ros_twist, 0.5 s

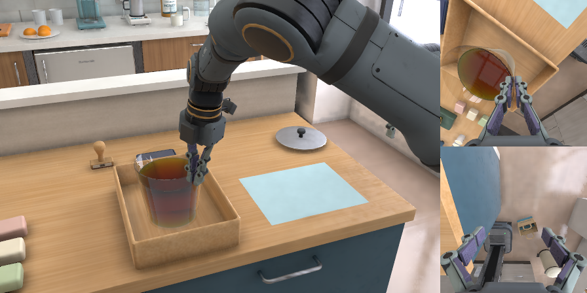R 642 -215 955, 0 0 -100, 0 -100 0, 106. L 507 459 1041, 13 9 -99, -81 -57 -16, 5. Camera -190 655 1503, 83 -30 -48, -34 -94 0

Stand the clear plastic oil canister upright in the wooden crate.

right_twist: {linear: {x: 0.000, y: 0.000, z: 0.000}, angular: {x: 0.00, y: 0.00, z: 0.00}}
right_gripper: {position: 0.106}
left_twist: {linear: {x: 0.000, y: -0.001, z: -0.006}, angular: {x: -0.03, y: 0.03, z: 0.00}}
left_gripper: {position: 0.000}
